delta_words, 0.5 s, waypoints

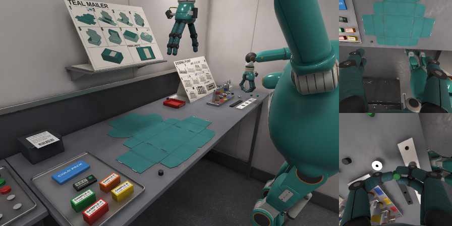R 544 401 1366, 2 100 1, 48 0 -88, 3, tips 0 -12 129, 12 9 131, -12 8 130. L 55 63 760, -1 100 0, 62 1 78, 126, tips 0 75 145, 12 -74 147, -12 -74 147. Base. Camera 461, 0 38 92, 100 0 0

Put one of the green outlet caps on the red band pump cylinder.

R left 112 up 27 near 49 tipaway 1 cw 34 close 3t500505497i500495498m500496498 L right 0 B500500500
